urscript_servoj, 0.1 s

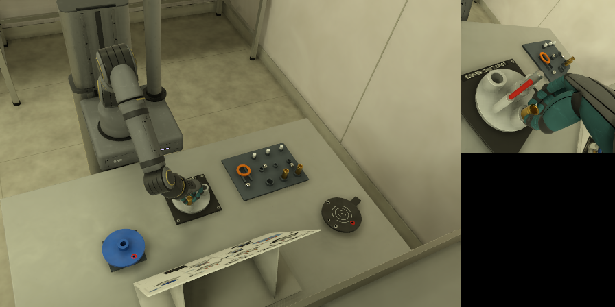R joints 10 29 13 103 36 62 -120, 430 109 60, -3 2 -100, -19 98 2, 11, tips 13 26 104, 20 51 106, 5 49 105. Torso joints 539. Base. Camera 1074 -185 1085, -56 36 -75, 42 90 12
servoj([0.1763, 0.4987, 0.2213, 1.8037, 0.6283, 1.0900, -2.0923])
rq_move(219)
set_thumb([0.013, 0.026, 0.104])
set_index([0.020, 0.051, 0.106])
set_middle([0.005, 0.049, 0.105])
set_torso([0.539])
set_base([0.000, 0.000, 0.0000])

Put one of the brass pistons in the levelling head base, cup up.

servoj([0.1766, 0.4980, 0.2210, 1.8027, 0.6279, 1.0914, -2.0916])
rq_move(255)
set_thumb([0.014, 0.031, 0.103])
set_index([0.019, 0.046, 0.105])
set_middle([0.005, 0.047, 0.104])
